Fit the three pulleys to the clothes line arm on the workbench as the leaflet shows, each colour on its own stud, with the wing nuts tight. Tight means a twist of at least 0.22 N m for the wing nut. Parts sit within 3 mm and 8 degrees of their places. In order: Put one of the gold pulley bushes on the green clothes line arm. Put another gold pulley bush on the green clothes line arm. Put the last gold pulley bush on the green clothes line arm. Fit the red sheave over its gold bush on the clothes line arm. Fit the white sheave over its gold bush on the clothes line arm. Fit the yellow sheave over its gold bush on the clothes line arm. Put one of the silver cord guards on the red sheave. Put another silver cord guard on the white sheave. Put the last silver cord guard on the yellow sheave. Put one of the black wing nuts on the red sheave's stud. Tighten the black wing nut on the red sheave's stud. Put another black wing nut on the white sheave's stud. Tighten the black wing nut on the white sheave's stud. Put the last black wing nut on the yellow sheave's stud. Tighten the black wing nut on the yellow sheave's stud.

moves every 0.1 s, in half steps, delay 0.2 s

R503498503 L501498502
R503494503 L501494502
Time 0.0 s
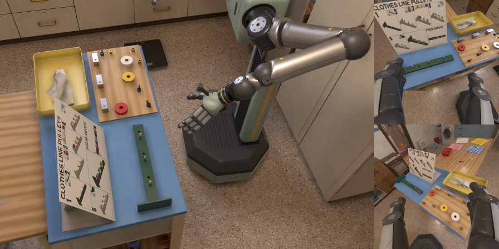C556 R474752572452553430422510561126t500425645i523574647m500574647r477574647e506739691 L523780452427568504513508599126t500576645i523426647m500426647r477426647e646705468

R501486502e500488500 L503486503e499488498
R501474502e500476500 L503474503e499474498
R503462503e500464500 L503462503e499464498
R504452502e499458498 L503452503e500458500
R504446502e497452497 L503444503e500454503
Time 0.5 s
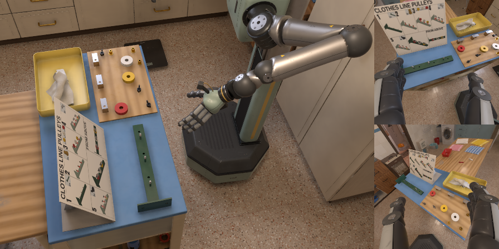C556 R474745572452553430422510561126t500425645i523574647m500574647r477574647e506734691 L523774452427568504512508599126t500576645i523426647m500426647r477426647e646701468

R503452503e499456498 L503450500e498456501
R503458503e500460500 L503456500e499460498
R501458502e500462500 L501460502e499460498
R501460502e500462500 L503462503e499462498
R503462503e500464500 L503462503e497462497
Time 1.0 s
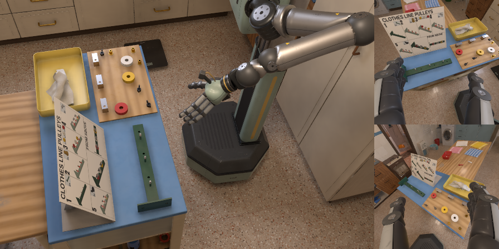C556 R474734572452553430422510561126t500425645i523574647m500574647r477574647e506722691 L523762452427568504513508599126t500576645i523426647m500426647r477426647e646689468

R503462503e500464500 L503460503e497462497
R503458503e500460500 L501458502e499460498
R503462503e500464500 L503462500e499462498
R503464503e500466500 L504462502e499464498
R501460502e500462500 L503460503e499462498
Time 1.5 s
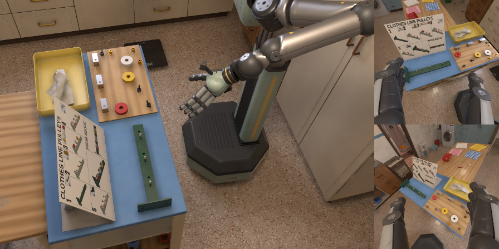C556 R474723572452554430422510561126t500425645i523574647m500574647r477574647e506711691 L523751452427568504513508599126t500576645i523426647m500426647r477426647e646678468

R501460502e500462500 L503460503e497462497
R503460503e500462500 L503458503e497460497
R504462502e500462500 L501460502e496460495
R504472502e500468503 L501472502e495464491
R503484503 L503484503e497478493
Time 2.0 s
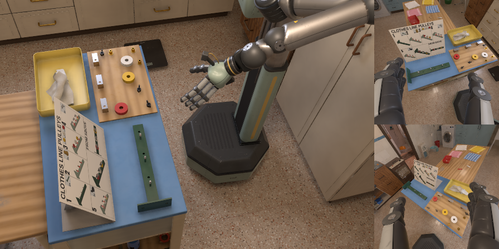C556 R474712572452553430422510561126t500425645i523574647m500574647r477574647e506701691 L523741452427568504512508599126t500576645i523426647m500426647r477426647e646668468

hold
hold
hold
hold
hold
B501502502
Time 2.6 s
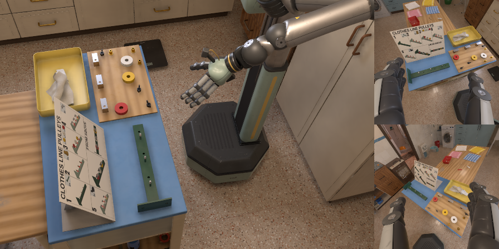C556 R474712572452553430422510561126t500425645i523574647m500574647r477574647e506698691 L523740452427568504513508599126t500576645i523426647m500426647r477426647e646665467

B503509507
B506519514
R501498492 B508529522
B511537529
B513545535
B515553541
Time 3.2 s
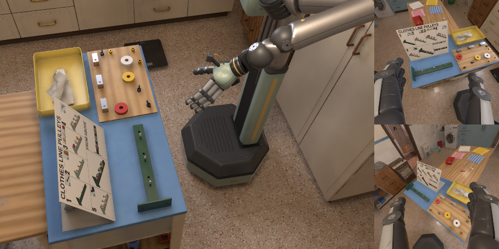C556 R473711558456553428419510557126t500425645i523574647m500574647r477574647e498698672 L528739440427568500507508599126t500576645i523426647m500426647r477426647e651665458

B516556544
B517561547
B517562548
B517562548
B516558546
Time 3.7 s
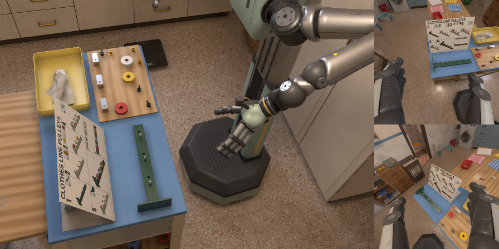C556 R478711499470553421410510542126t500425645i523574647m500574647r477574647e482698622 L553740393428568487489508599126t500576645i523426647m500426647r477426647e669665436

B515557545
B514551540
B513545535
B511536529
L498494510 B508528523
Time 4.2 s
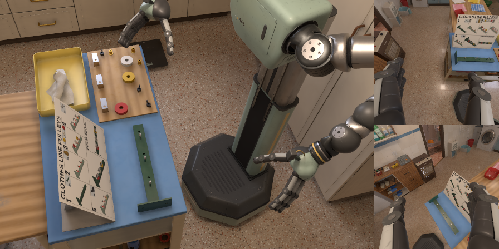C556 R490711453481554418405510528126t500425645i523574647m500574647r477574647e475698573 L579740360430568477475507597126t500576645i523426647m500426647r477426647e689665419

B506518514
B503508506
hold
hold
hold
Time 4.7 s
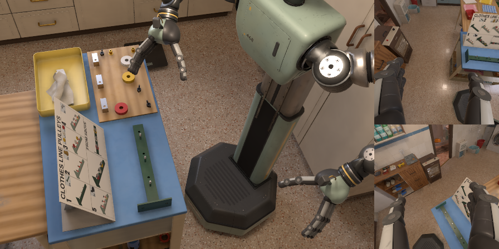C556 R496711436486554417403510522126t500425645i523574647m500574647r477574647e475698559 L591740348432568473470508595126t500576645i523426647m500426647r477426647e696665415

hold
hold
hold
hold
hold
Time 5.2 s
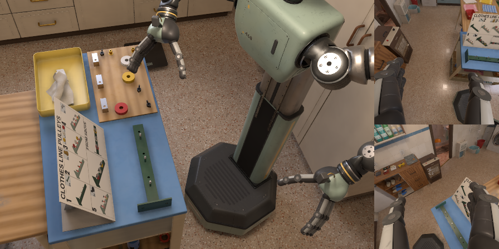C556 R496711436486554417403510522126t500425645i523574647m500574647r477574647e474698558 L591740348432568473469508595126t500576645i523426647m500426647r477426647e695665414

hold
hold
R501498502499500498500
R503500497498502494500
R506500495497504490500
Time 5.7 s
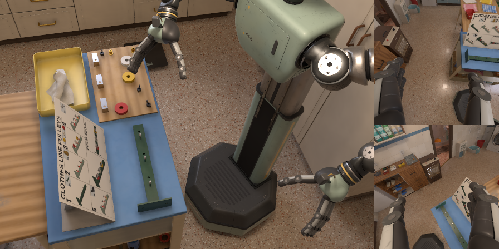C556 R496711436487553416403511522126t500425645i523574647m500574647r477574647e474698558 L591740348432568473470508595126t500576645i523426647m500426647r477426647e695665414

R508498494494506487500
R508498494493506482500e497520493
R509498492491508476500e497524493
R511498488490510472500e497524490
R514496486488512466500e497528490
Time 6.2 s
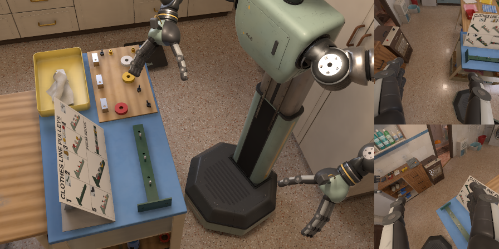C556 R497711434489551414407526527126t500425645i523574647m500574647r477574647e474702556 L591740348432568473469508595126t500576645i523426647m500426647r477426647e695665414

R513496484487512462500e497536490
R511494486486514457500e497540493
R510496484485516453500e500542490
R512494483483518447500e501548486
R509492482482518443500e504548489
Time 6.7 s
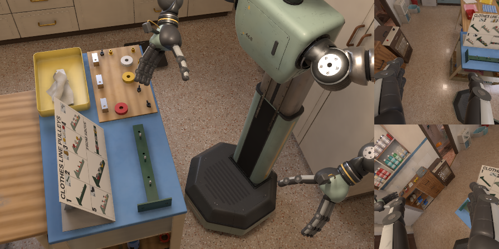C556 R500711428496542410428562532126t500425645i523574647m500574647r477574647e473711553 L591740348432568473469508595126t500576645i523426647m500426647r477426647e695665414

R506494485484518439500e503554495
R501492486483520431500e507558492
R497490487482522427500e510562490
R492490491481522423500e513566494
R487492493481522420500e516570497
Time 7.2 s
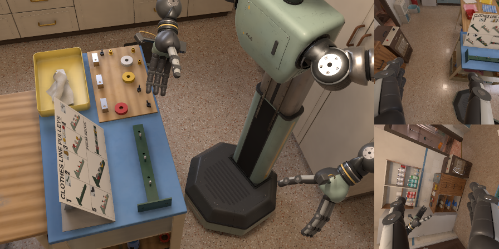C556 R501708423499528404484595528126t500425645i523574647m500574647r477574647e475725550 L591740348432568473470508595126t500576645i523426647m500426647r477426647e695665414

R478496495479522414500e523572500
R470498498480522411500e527572501
R464502503479524407500e531574503
R456506510479526404500e537574504
R449512513478526402500e541574506
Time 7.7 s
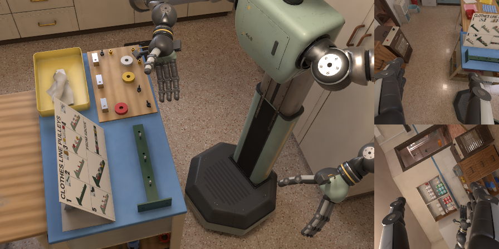C556 R494707421494512401563577505126t500425645i523574647m500574647r477574647e481744550 L591740348432568473469508595126t500576645i523426647m500426647r477426647e695665414

R441518519474526400500e547574514
R433528526472528399500e551574515
R428536535471528397500e555568517
R426546542468530397500e562566519
R422558550467532398500e567564523
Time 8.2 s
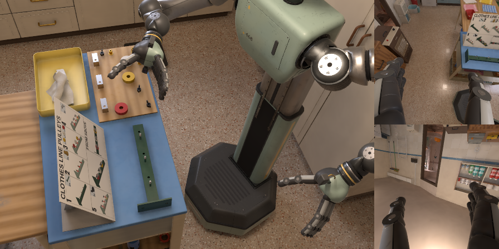C556 R479713426476503403597502476126t500425645i523574647m500574647r477574647e493763554 L591740348432568473470508595126t500576645i523426647m500426647r477426647e695665414

R421568558465534400500
R422580568462536399500
R427586575460540403500e577548528
R430598585457544406500e582544531
R436604596458546410500e583538533
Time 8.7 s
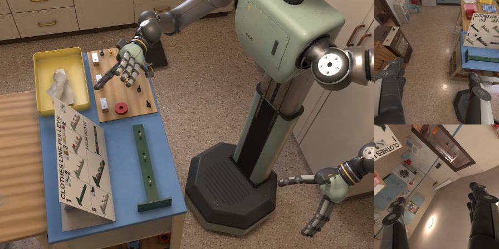C556 R456734443447508416535412469126t500425645i523574647m500574647r477574647e513778561 L591740348432568473470508595126t500576645i523426647m500426647r477426647e695665414

R445608604458548416500e580532533
R454610612457552422500e580524533
R465614619458556426500e583518533
R474614624457558431500e583512533
R486612629458560436500e580508533
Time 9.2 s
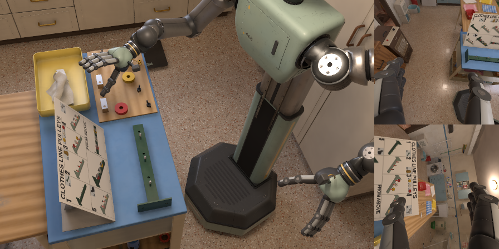C556 R441765472426529439455411512126t500425645i523574647m500574647r477574647e535785571 L591740348432568473470508595126t500576645i523426647m500426647r477426647e695665414

R496604632460560445500e576502531
R504602636461562449500e576496531
R514596635465562454500e572490529
R523588636467564460500e569488529
R530580633471562467500e565484530
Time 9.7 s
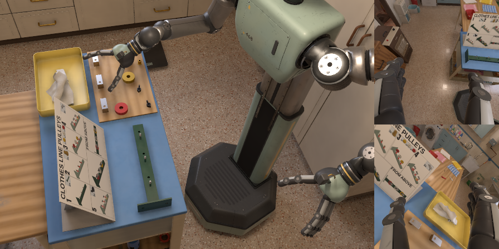C556 R441792505420550466442452565126t500425645i523574647m500574647r477574647e557785579 L591740348432568473470508595126t500576645i523426647m500426647r477426647e695665414

R534568624476558473500e560482526
R538560621478556476500e554480523
R541552614481554479500e550480521
R541544608482552484500e546478522
R541536598486548489500e539478520
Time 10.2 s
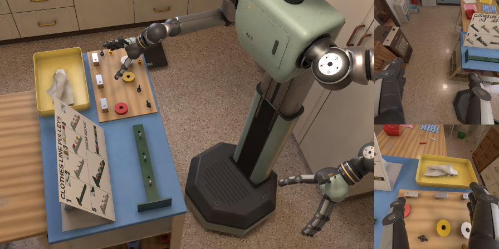C556 R451812540426567495480485597126t500425645i523574647m500574647r477574647e574780586 L591740348432568473470508595126t500576645i523426647m500426647r477426647e695665414

R540530591488544489500e537478517
R538524582491538492500e533480515
R534520570493532495500e527480514
R530516563495530497500e523482512
R526510551495526497500e519484511
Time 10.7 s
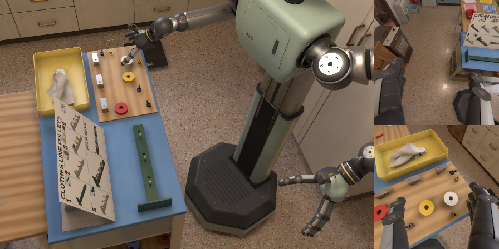C556 R463821567436575517523497597126t500425645i523574647m500574647r477574647e584774590 L591740348432568473470508595126t500576645i523426647m500426647r477426647e695665414

R520508541496520498500e515488509
R513504528497514500500e511492507
R509502518499508498500e507496505
R503500507
hold
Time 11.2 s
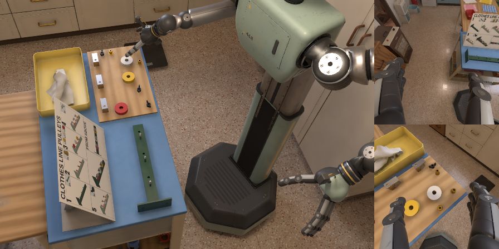C556 R469823577440576524538500592126t500425645i523574647m500574647r477574647e588772592 L591740348432568473470508595126t500576645i523426647m500426647r477426647e695665414

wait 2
Ri500503499r500503499
Ri500512495r500512495
Ri500518491r500518491
Ri500519489r500519489
Ri500518487r500518487
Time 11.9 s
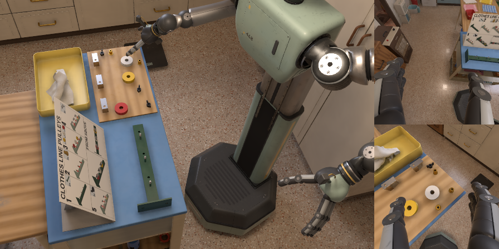C556 R469823577441577525539500592126t500425645i523586641m500574647r477586641e587772592 L591740348432568473469508595126t500576645i523426647m500426647r477426647e695665414

Ri500513490r500513490
Ri500509493
hold
Rt500501500
R504502499t500504500m500496500r500501499
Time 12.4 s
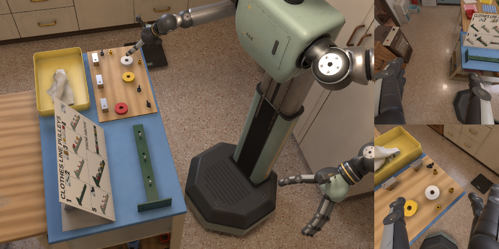C556 R469823577441577525539500592126t500424645i523603629m500574647r477602630e587772592 L591740348432568473470508595126t500576645i523426647m500426647r477426647e695665414

R509506498502500499500t500508500m500493500
R513508497t500510500m500490500
R513510497502500499500t500511500m500489500
R512510496502500499500t500509500m500489500
R513512494502500499500t500508500m500489500
R516516495503500497500t500506500m500489500
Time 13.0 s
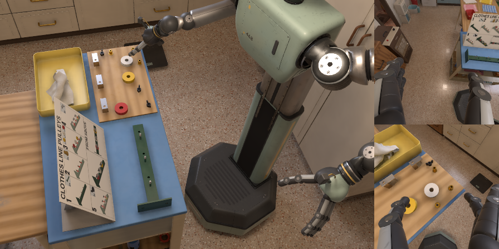C556 R472825576442577526539498592105t500437645i523603629m500560647r477603629e588770594 L591740348432568473470508595126t500576645i523426647m500426647r477426647e695665414

R519520495503500497500t500506499m500489499e492486519
R519520495503498497500t500506499m500489499
R518520493503498497500t500507500m500489500
R512522496t500508499m500489500
R507522499t500509500m500488501
